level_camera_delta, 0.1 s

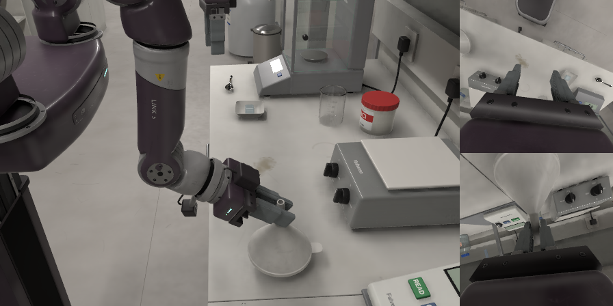R 75 469 534, 83 55 8, -2 -11 99, 18. L -42 309 912, -2 100 -7, -21 6 98, 61. Camera 598, -2 55 84, 100 3 0

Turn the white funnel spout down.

R504493511517504496496 L506500490494485502491
